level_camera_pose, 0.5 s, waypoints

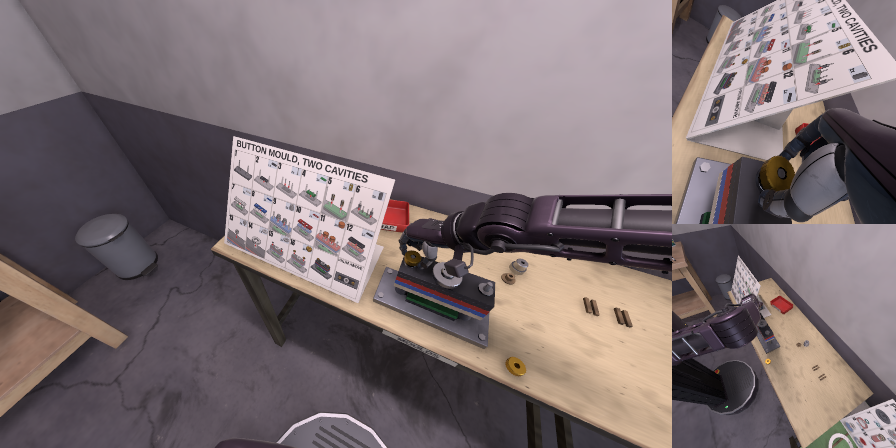R 156 410 299, -1 100 1, -61 -1 79, 18, tips 12 19 105, 13 60 106, 6 38 52, -9 36 47, -18 35 43. Base. Camera 560, 0 72 69, 100 0 0
R539603325499600501439499579018t500500500i500500500m500500500r500500500l500500500 B500500500

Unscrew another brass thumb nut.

R539603325500600500439500579027t500493500i500507500m500498508r500496505l501498506
